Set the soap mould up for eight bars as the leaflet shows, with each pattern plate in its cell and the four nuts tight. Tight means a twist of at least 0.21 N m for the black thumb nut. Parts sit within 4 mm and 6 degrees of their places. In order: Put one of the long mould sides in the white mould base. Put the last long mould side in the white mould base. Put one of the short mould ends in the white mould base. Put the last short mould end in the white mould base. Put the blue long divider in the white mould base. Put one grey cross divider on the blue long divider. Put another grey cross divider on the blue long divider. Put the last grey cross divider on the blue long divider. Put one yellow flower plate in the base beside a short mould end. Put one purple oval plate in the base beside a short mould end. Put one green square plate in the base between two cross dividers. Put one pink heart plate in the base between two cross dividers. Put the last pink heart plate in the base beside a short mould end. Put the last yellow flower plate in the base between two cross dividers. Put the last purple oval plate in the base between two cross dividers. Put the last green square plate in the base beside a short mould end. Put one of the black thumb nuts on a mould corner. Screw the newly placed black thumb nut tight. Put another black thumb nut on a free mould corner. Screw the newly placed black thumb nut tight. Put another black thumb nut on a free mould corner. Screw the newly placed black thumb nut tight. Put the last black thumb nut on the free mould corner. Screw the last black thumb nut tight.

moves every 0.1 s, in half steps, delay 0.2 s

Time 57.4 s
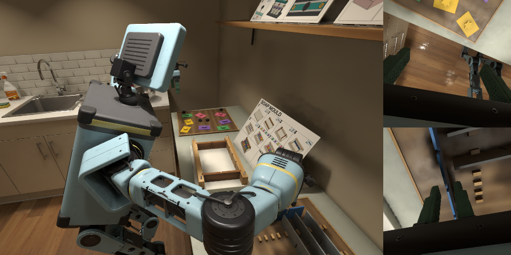C529 R564652365500600500515500401022e511588308 L466601552500600500534500406110e390555549

R498514501
hold
hold
R500500500500498500478
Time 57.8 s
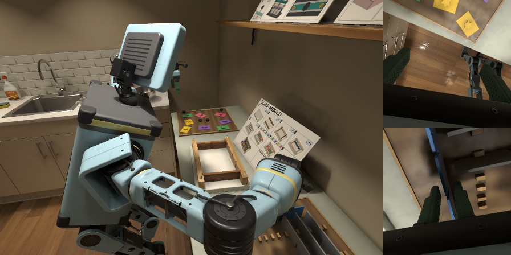C529 R563656365500600500515500401022e511589308 L466601552500600500534500406110e390555549

hold
hold
hold
hold
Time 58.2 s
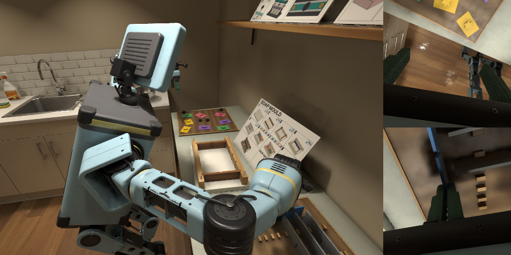C529 R563656365500600500516500401003e511589309 L466601552500600500534500406110e390555549

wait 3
R500498500
R500486500
R500468500
R503440501
R499416503e497466502 Le500500500
